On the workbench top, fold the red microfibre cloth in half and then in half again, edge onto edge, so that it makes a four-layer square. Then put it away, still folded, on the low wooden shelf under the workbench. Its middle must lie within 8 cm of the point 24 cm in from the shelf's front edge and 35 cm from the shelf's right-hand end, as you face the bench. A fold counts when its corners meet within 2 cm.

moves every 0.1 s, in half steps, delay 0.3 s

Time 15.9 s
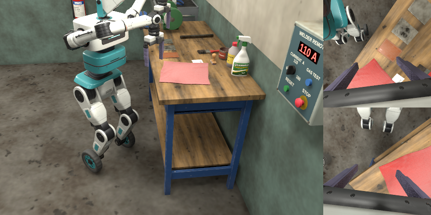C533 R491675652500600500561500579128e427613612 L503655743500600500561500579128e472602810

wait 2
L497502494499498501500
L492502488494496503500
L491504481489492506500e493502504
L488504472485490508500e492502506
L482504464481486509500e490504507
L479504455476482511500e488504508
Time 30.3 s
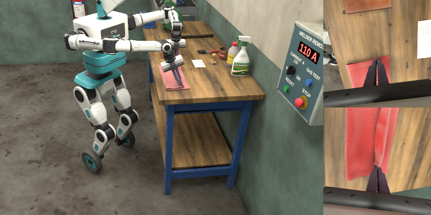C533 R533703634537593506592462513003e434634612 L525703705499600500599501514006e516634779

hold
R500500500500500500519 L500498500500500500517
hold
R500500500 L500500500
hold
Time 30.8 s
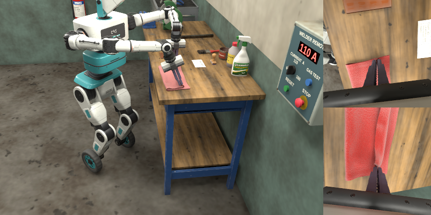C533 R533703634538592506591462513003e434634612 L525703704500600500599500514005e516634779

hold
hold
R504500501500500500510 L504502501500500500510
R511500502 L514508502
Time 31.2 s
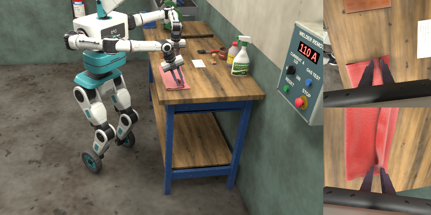C533 R533703634538592506591462513022e435634612 L525703704500600500599500514022e516634779

R519500504 L526510505
R527500503 L536506506
R528498505 L541500506
R527492506 L543496507
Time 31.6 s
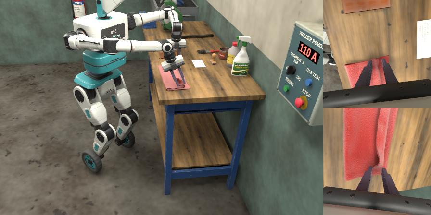C533 R534703634538592506591462513032e435634613 L527703705500600500599500514032e516634779

R517476502496496499503 L533480503503506497503
R499452499490484496503 L517454494504518496500
R483444495487476493503 L505444480505528494500e506470470
R473460494486474492503 L502456472508530494500
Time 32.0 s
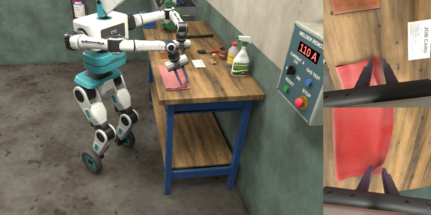C533 R540702635537593506592462513032e440636621 L535704706499600500599501514032e516635779

R474478495484472493500 L503472465510532493500
R476488497484470493500e473472467 L506484456508534494500
R474492495484470493500e472478466 L505492453508534494500
R471496493484470493500 L504494452510534493500
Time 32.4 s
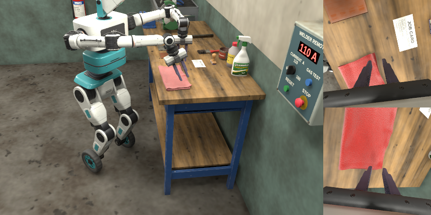C533 R537692635541591503586460531035e436630616 L537694702503600504600497496036e517630773

R470498494484468493500 L504496449508534494500
R470498494484470493500 L504496449507534493500
R473498494484470493500 L505496450507534493500
R472498495484470493500 L505496450508534494500
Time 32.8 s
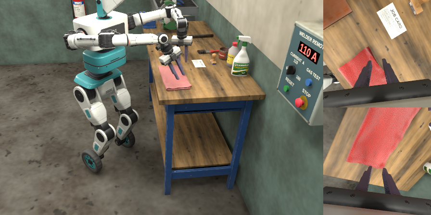C533 R531690634545589502574461555035e430625608 L538691692510599509595493470036e519626760

R473500494484470493500 L502498450508534494500
R473502494483470495500 L502498450507534493500
R477504495484470493500 L504498446507534493500
R484506496483470492500 L502502436507534493500
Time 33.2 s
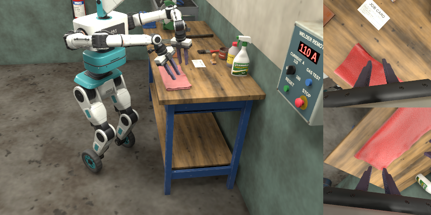C533 R525689632550587502557466575035e423624601 L539691681517598512583492445036e520625748

R489508498483470492500 L502504431507534493500e486496435
R491508497484470493500 L500506429508534494500e482496437
R491508497484470493500 L499508431508534494500e481502436
R491508497484470493500 L497510429507536493500e481508438
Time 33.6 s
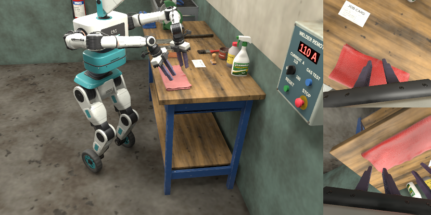C533 R520690631554584502536475590035e417623596 L540690669525596512566492425036e518625735

R493510499484470493500 L500510429507536493500e477504443
R492510500483470492500 L500508429507534493500e474506443
R491508497484470493500 L498510432507532493500
R493508499486472495500 L498510438505530494500
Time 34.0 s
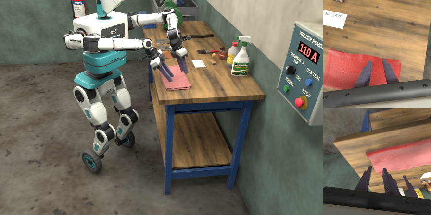C533 R518692631557582505513485598035e413625593 L539692653532594511543495410036e514625721

R494506500488480495500 L500506453504524496500
L501502479
hold
L500500500499500499500
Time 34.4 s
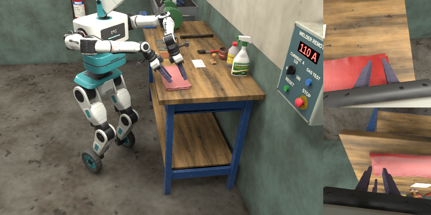C533 R516694631560580508489498599035e410626591 L539694638539592507520500402036e507627708

L500500500
hold
R503512497 L506510503
R505530491500496500500 L514528502500496500500
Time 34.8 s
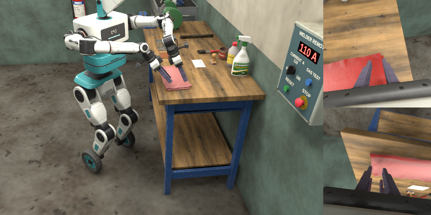C533 R516694631561579509486500599035e410627590 L539695635540591506515500401036e506628706

R507540490 L520540502
R507540490500496500500e506518500 L518542501500496500500
R505536494500496500500e507516501 L511536502
R503530497e501514499 L504530501
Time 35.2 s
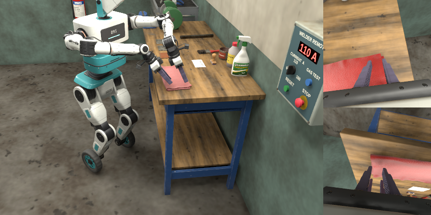C533 R516697630560579509485500599035e410629590 L540697636541591506516500401036e507630706

R500522500 L501520501
R500510500500500500497 L500510500499500501497
L500504500499500501496
L500504500500500500509
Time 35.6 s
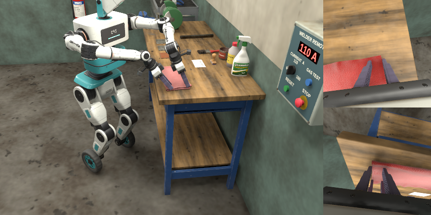C533 R517705628560579511482500598035e411632590 L543705636540591507518500402036e507634705

hold
hold
hold
hold
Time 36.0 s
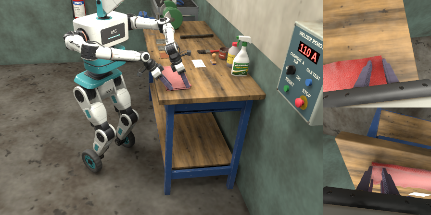C533 R518706629561579511482500598032e411633590 L543706636540591507518499402035e507635705

R499508501499500501494 L501504501501500501492
R499508504499500501490 L500504503501500501490
R497508506501500501490 L500506506500500500490
R497508509501500501490 L500504508
R497508509 L499504510500500500490
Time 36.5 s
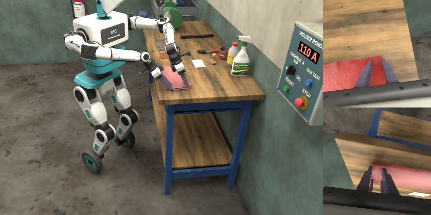C533 R518706629561579511482500598032e411633590 L543706636540591507517500402034e507635705

R496508510 L499504510501500501490
R497508509500500503490 L500504508501500501490
R497508509500500503490 L499504507
R497508506499500501494 L500504506500498500493
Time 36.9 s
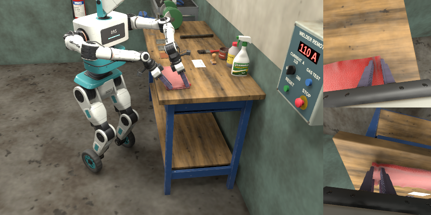C533 R517706630561578511482500598022e411633590 L543706637541591507517499402024e508634707

R497508506499500501494 L500504506500498500493
hold
hold
hold
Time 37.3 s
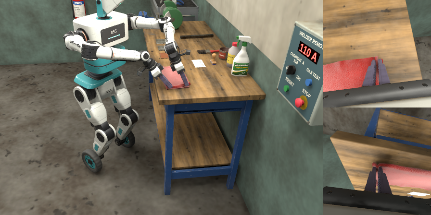C533 R517706631561578511482500598008e412633590 L542706639540591507518500402009e509634708

R496488513 L501484514
R494466527 L498462528e511466529
R493442543 L494438544
R489428553 L491426554
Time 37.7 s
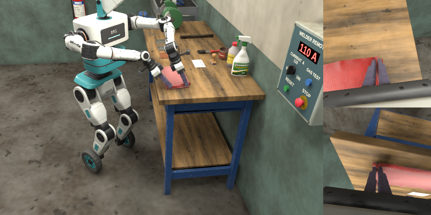C533 R517705632561578511483500598008e412633590 L542706639540591507518500402009e509634708

R488430563 L490428564
R487438573501496501500 L487436575
R486450583 L486446583
R485462587500496500500e525462537 L483460588501500501500
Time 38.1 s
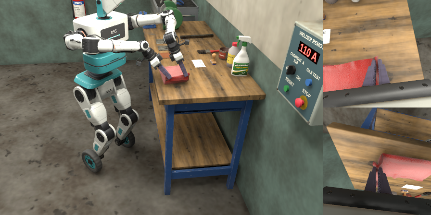C533 R515692642561579511482500598008e413626592 L541692649541591507518499402009e512625718

R483482591500494500500 L484482594
R482504593500492500500 L482504595e509496590
R483526588500490500500 L482526593e506506588
R485540581500490500500 L483538586e503514579
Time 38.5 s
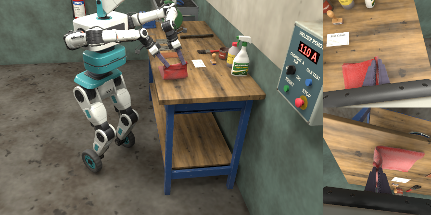C533 R512682660560579513480500598008e417617599 L537682668541591506517499402009e516619736

R487544567500492500500 L487544570e502522562
R491540551500492500500 L491542554
R493540537 L493542540
R494540527501496501500 L495540528
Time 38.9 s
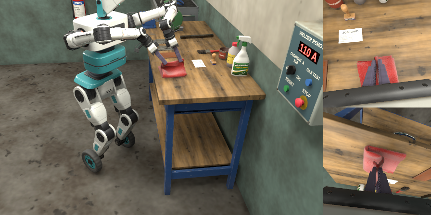C533 R509689679559579516473500596008e426617607 L534688687541591506517499402009e518620755

R495536523 L495540523
R496532519500496500500 L496536519
R498520511 L499520510
L499508504
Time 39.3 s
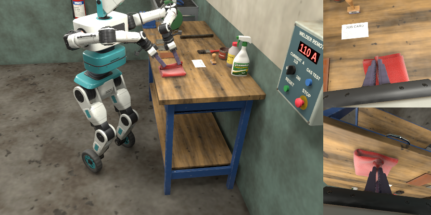C533 R508697687558579519470500595008e431621612 L533697695540591507518500402009e519625763

hold
hold
R500500500500500500516 L500500500500500500516
hold
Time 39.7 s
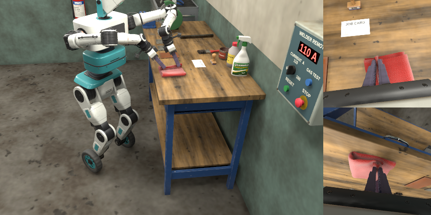C533 R507701689558579520468500595008e433624614 L532701697540591507518500402009e519628765

hold
hold
hold
hold
hold
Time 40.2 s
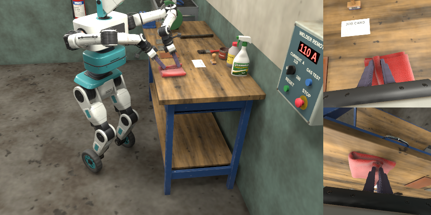C533 R507701689558579520468500595012e433624613 L532701697540591507518500402025e519628765

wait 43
R499500501500500500508 L500500503500500500508
R498500514 L499500516
R497500530500500500512 L497500530500500500512
R494498541 L494498538
R492496544 L493494543
R493488540 L493488540
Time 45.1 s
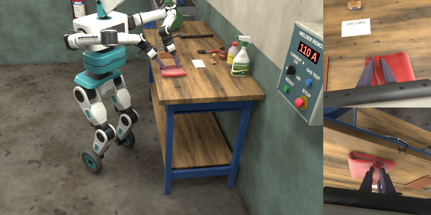C533 R507701690558579520468500595024e434624614 L532701699540591507518500402033e518628767

R494476533500500500503 L494480536
R491456513 L497464521
R484442488 L497454506500500500503e492480509
R474444454500508503500 L493462493497500503500
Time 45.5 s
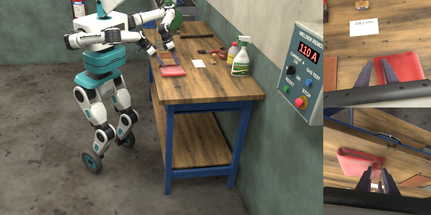C533 R506700698558579519468500595036e437623621 L531700706540591507518500402037e516629776

R468458426500518506500 L490474490497500506507
R464476412499522510500 L491486492495502506500
R461486407500524511500 L491492492493502507504
R458492404499526510500 L488496492492502509500
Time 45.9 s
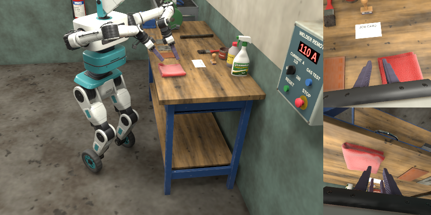C533 R502688696558579518471500596039e433616618 L530692710540592506517498402037e514627780

R460494402498526511500e446482452 L488498489493502507504
R461494401498526511500e443484455 L487500491493502507500
R460492402498524511500e442488457 L488498492490502507504
R456492404498524511500e439492460 L488500492490502507500
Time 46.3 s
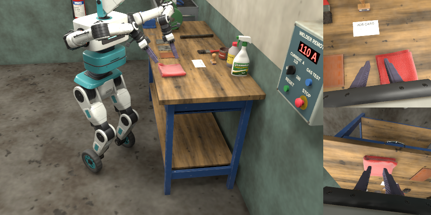C533 R495684679556583509486498599039e422612606 L528689708535594502517495401048e513627782

R453494407499526510500e438496461 L488500489493502507500
R449498408500524511500e432500461 L490502490495500506500
R444498410500522511500 L493502493496500504500
R440498414500520508500 L493504496496502504500
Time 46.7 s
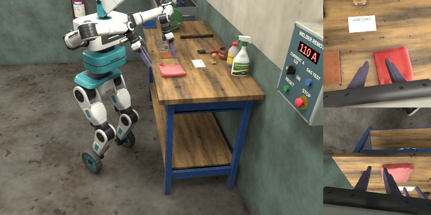C533 R484682655549587497507499600039e409610596 L525689706529596494515489402056e512628785

R438498417502518507500 L494502495496502504500
R433500419502516507500 L493502496496500504500
R433500419502516507500e410518476 L494502495497500503500
R432500420503518508500e409520483 L494504495497502503500
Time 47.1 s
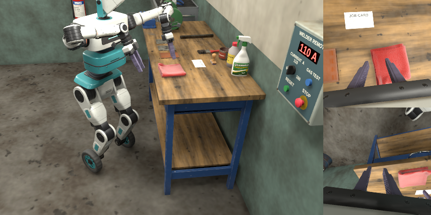C533 R471682636542590491524499597039e392611588 L523689704525596490515486402056e512629786

R432500420502518510500e410524488 L496504496497502503500
R432502420502518510500 L494504497496500504500
R434500422502518507500 L496504496494500503500
R432500420502518507500 L494504495
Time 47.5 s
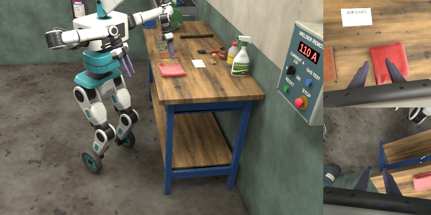C533 R458681620537592488535498594039e371616582 L522690703523597488515485402056e512629786

R432500420500516508500 L493502496497502503500
R433500419502516510500 L494504495496502504500
R435500420503518508500 L496504496496500504500
R441500429502516507500 L496504496497500503500
